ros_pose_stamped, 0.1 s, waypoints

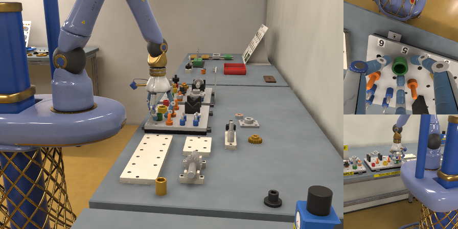R 340 115 33, 0 -1 -100, 21 98 -1, 43, tips 0 -30 147, 26 15 147, -25 14 146. Base. Camera 578 -1182 446, -14 94 -30, 99 14 -1
pose: {position: {x: 0.3397, y: 0.1147, z: 0.0332}, orientation: {x: -0.103, y: -0.995, z: 0.007, w: 0.000}}
gripper: {position: 0.0431}
thumb: {thumb_x: 0.0000, thumb_y: -0.0297, thumb_z: 0.1468}
index: {index_x: 0.0257, index_y: 0.0149, index_z: 0.1469}
middle: {middle_x: -0.0253, middle_y: 0.0145, middle_z: 0.1465}
base: {forward: 0.0000, left: 0.0000, turn_left: 0.000}

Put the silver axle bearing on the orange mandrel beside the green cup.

pose: {position: {x: 0.3397, y: 0.1147, z: 0.0532}, orientation: {x: -0.103, y: -0.995, z: 0.001, w: 0.001}}
gripper: {position: 0.0425}
thumb: {thumb_x: 0.0000, thumb_y: -0.0298, thumb_z: 0.1468}
index: {index_x: 0.0256, index_y: 0.0150, index_z: 0.1470}
middle: {middle_x: -0.0259, middle_y: 0.0141, middle_z: 0.1464}
base: {forward: -0.0002, left: 0.0001, turn_left: 0.000}
